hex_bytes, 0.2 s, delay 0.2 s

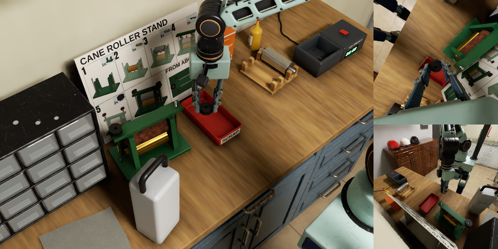R 64 855 769, 0 100 0, -100 0 -3, 34. Base. Camera 1876, 1 77 63, 100 -1 0

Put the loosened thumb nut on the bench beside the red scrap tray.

82F7878847FB7FF9C3FFF800800800
